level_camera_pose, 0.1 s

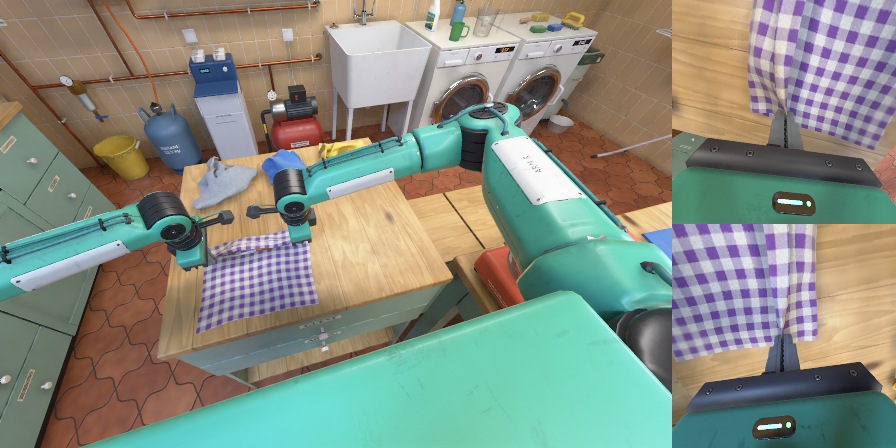R -97 568 400, -4 99 15, -28 -15 95, 2. L -321 568 334, -4 99 14, 28 15 -95, 2. Base. Camera 1429, 0 78 62, 100 0 0
R476642350496599515472485595002 L420642334496599514528515405002 B500500500

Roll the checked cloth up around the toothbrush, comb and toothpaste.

R476643348495598518472481594003 L420643332495598518527519406003
